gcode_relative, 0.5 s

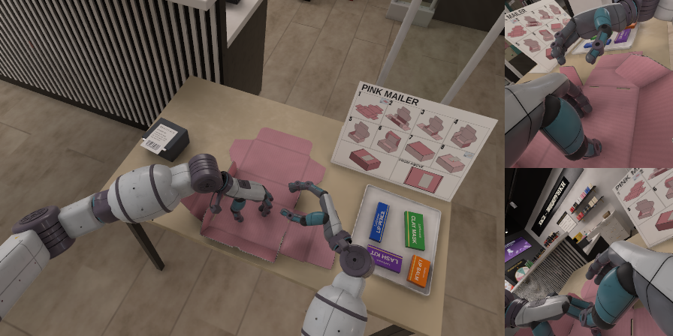R 782 -157 123, 0 98 -21, 99 3 11, 60, tips 15 18 152, 30 99 155, 6 99 154. L 738 -55 25, -10 -13 -99, -67 74 -3, 56, tips 21 -19 153, 30 -96 154, 6 -94 154. Base. Camera 290 -219 993, 52 20 -83, 40 -92 3

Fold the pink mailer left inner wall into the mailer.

T1 G91 G1 X75.1 Y12.2 Z-32.6 A-4.1 B11.6 C-11.5 S62.0
T1 M100 (thumb) 7.6 -1.0 1.3
T2 G91 G1 X0.0 Y0.0 Z0.0 A0.0 B0.0 C0.0 S59.0
T2 M100 (thumb) -0.3 -1.2 0.0
T2 M100 (middle) -0.6 -2.6 -0.5
